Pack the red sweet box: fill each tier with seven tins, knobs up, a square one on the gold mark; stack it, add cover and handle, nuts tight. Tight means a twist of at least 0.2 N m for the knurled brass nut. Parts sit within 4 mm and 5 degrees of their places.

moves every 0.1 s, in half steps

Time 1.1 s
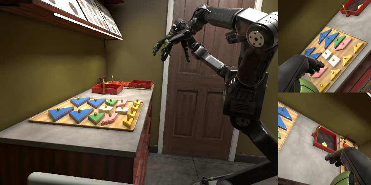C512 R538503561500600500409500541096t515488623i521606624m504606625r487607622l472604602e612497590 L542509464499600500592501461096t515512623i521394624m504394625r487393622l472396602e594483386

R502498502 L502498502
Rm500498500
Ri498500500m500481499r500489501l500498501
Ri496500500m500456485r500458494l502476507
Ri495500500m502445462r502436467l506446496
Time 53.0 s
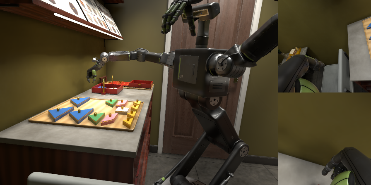C512 R404562596497600493408500539014t515527624i515567625m507544575r490540566l478539560e504507601 L530484405500600499592500538096t515512623i521394624m504394625r487393622l472396602e622459388

R484496448500464500500
R486498448502462500500
R488498447502462500500
R490498447502464500500e482496481
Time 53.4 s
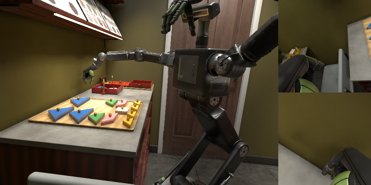C512 R401562586499600494401500515014t515527624i515567625m507544575r490540566l478539560e500507598 L530484405500600499592501538096t515512623i521394624m504394625r487393622l472396602e622459388

R490496445502464500500
R492496445502464502500
R494498444500462502500
R496496446500462500500
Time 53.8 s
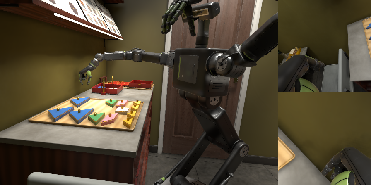C512 R398562573501600495401500484014t515527624i515567625m507544575r490540566l478539560e496507593 L530484405500600499592500538096t515512623i521394624m504394625r487393622l472396602e622459388

R496498446502464500500
R498498445502464502500
R500496445500464502500
R502496445500464500500
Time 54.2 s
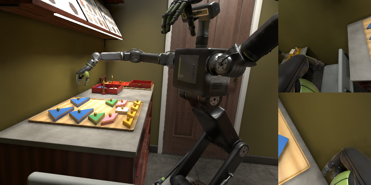C512 R398562561502600496409500458014t515527624i515567625m507544575r490540566l478539560e492509588 L530484405500600499592500538096t515512623i521394624m504394625r487393622l472396602e622459388

R504496442502462500500
R506498442502462502500
R506498444500464502500
R506498446500464502500e481500461
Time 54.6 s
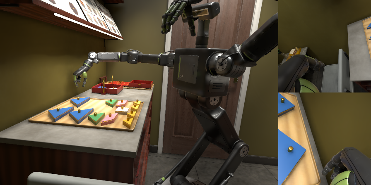C512 R398562550502600498422500437014t515527624i515567625m507544575r490540566l478539560e487511580 L530484405500600499592500538096t515512623i521394624m504394625r487393622l472396602e622459388

R508496446502464502500
R510496445502464502500
R512498443500462502500
R512498443500462502500
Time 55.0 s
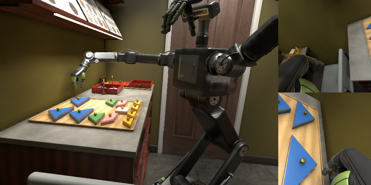C512 R400562537501600499445500416014t515527624i515567625m507544575r490540566l478539560e483512571 L530484405500600499592500538096t515512623i521394624m504394625r487393622l472396602e622459388

R512498445500464500500
R513504449502468500500
R514512453500472502500
R514520465500476502500
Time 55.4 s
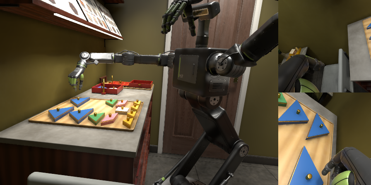C512 R402564526500600500467500405014t515527624i515567625m507544575r490540566l478539560e480513560 L530484405500600499592500538096t515512623i521394624m504394625r487393622l472396602e622459388

R510526476500482500500
R507526484500490500500
R504516491500496500500
R504506499
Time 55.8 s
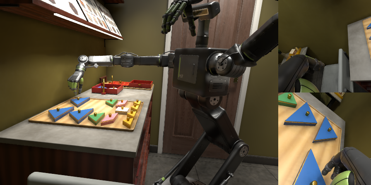C512 R403569522500600500476500403014t515527624i515567625m507544575r490540566l478539560e479516553 L530484405500600499592500538096t515512623i521394624m504394625r487393622l472396602e622459388

hold
hold
hold
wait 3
R502498502
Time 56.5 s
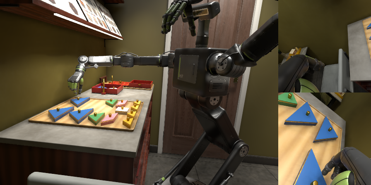C512 R403570522500600500476500403014t515527624i515567625m507544575r490540566l478539560e479517553 L530484405500600499592500538096t515512623i521394624m504394625r487393622l472396602e622459388

hold
R504498501
hold
hold
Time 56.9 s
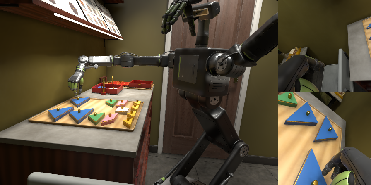C512 R403570522500600500476500403014t515527624i515567625m507544575r490540566l478539560e479517554 L530484405500600499592500538096t515512623i521394624m504394625r487393622l472396602e622459388

R502504502
R502510502
R502516502500498500500
R502520502
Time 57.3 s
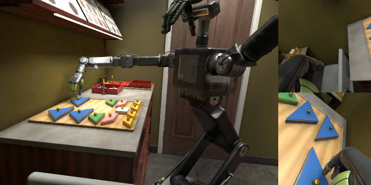C512 R403572523500600500476500403014t515527624i515567625m507544575r490540566l478539560e478518551 L530484405500600499592500538096t515512623i521394624m504394625r487393622l472396602e622459388

R504520499
R504518499
R502512500
R502506502
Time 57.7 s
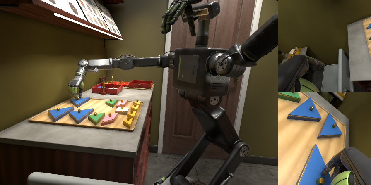C512 R403576522500600500477500403014t515527624i515567625m507544575r490540566l478539560e478520548 L530484405500600499592500538096t515512623i521394624m504394625r487393622l472396602e622459388

hold
hold
hold
Rt500504500i500496500
hold
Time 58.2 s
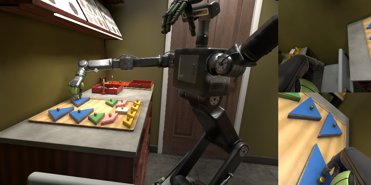C512 R403577523500600500477500403011t515528624i515565625m507544575r490540566l478539560e478520547 L530484405500600499592500538096t515512623i521394624m504394625r487393622l472396602e622459388

Rt500504500i500496500
Rt500503500i501496500
Rt500503500i501496500
Rt500503500i501496500
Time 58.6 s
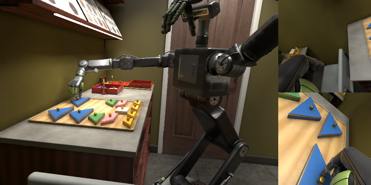C512 R403577523500600500477500403005t515533624i516561625m507544575r490540566l478539560e478520547 L530484405500600499592500538096t515512623i521394624m504394625r487393622l472396602e622459388

Rt500504500i500496500
Ri500501500
Rt500503499i500496499
Rt501512496i502486495m500500497r500500498l501500498
Rt502520492i504477491r500500497
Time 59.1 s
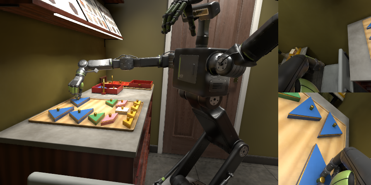C512 R403577523500600500477500403001t515535624i516559625m507544573r490540565l479539559e478520547 L530484405500600499592500538096t515512623i521394624m504394625r487393622l472396602e622459388

Rt503523490i505476489m500500497l501500497
Rt502524490i503476489m500500497r500500497
Rt502520492i501479491m500500497r500500497l501500498
Rt503516495i503484494m500500497l500500498
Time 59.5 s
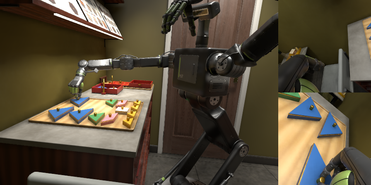C512 R403577523500600500477500403001t514535624i516558625m507544570r490540562l479539556e478520547 L530484405500600499592500538096t515512623i521394624m504394625r487393622l472396602e622459388

Rm500500497r500500497l500500498
Rt503517494m500500497l500500498
Rm500500497r500501497l500501498
hold
Rt503518494i503482493m500500497r500501498l500501498
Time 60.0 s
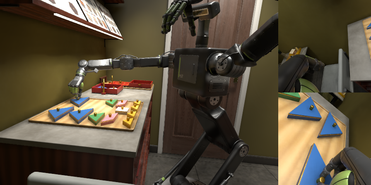C512 R403577523500600500477500403001t515535624i516558625m507544566r490540558l479540553e478520547 L530484405500600499592500538096t515512623i521394624m504394625r487393622l472396602e622459388

hold
R502490500t504519493i503481492m500501498r500501498l500501498
R502478500t503519493e502490520
R504460501r500501499e504480546
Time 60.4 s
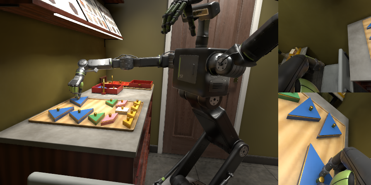C512 R403575522500600500477500403001t515535624i519558625m507545563r490541556l478541551e478519549 L530484405500600499592500538096t515512623i521394624m504394625r487393622l472396602e622459388

R509446506498504500500t504520492i501479491r500502499e505470558
R512436512498508500500t505522491i500477489e511466573
R520442523500514500500t507523490
R532456531500518498500t505524490
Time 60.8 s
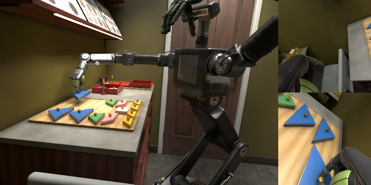C512 R404565524500600500473500404001t516536624i517558625m507545563r490543556l478542551e481513565 L530485405500600499592500538096t515512623i521394624m504394625r487393622l472396602e622460388

R534442539498524502500i502476489
R541444547500530500500i501475488
R545442555500534500500
R543442557498534500500i504476489
